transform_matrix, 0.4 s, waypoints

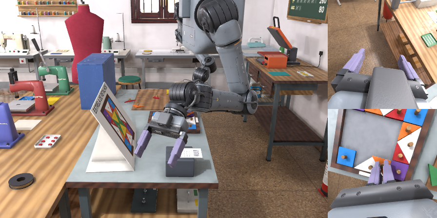R 13 -274 909, 36 7 -93, 24 -97 2, 11. L 304 563 1095, 49 59 -64, 77 -64 0, 94. Base. Camera 390 1268 1489, -15 -93 -34, -99 16 0
right matrix: 0.901 0.242 0.359 0.013 0.232 -0.970 0.074 -0.274 0.366 0.017 -0.930 0.909; gripper: 0.011
left matrix: 0.412 0.767 0.492 0.304 0.493 -0.642 0.587 0.563 0.766 0.001 -0.643 1.095; gripper: 0.094
base: 0.000 0.000 0.000

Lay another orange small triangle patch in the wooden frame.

right matrix: 0.901 0.242 0.360 0.015 0.232 -0.970 0.073 -0.274 0.367 0.018 -0.930 0.909; gripper: 0.000
left matrix: 0.411 0.767 0.492 0.306 0.494 -0.641 0.587 0.563 0.766 0.002 -0.643 1.096
base: 0.002 0.000 -0.001
